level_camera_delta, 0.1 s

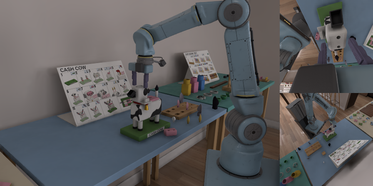R 24 230 950, 0 100 1, -74 -1 67, 52. Base. Camera 461, 0 27 96, 100 -2 0

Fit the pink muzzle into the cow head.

R523478503500482500500 B500500500
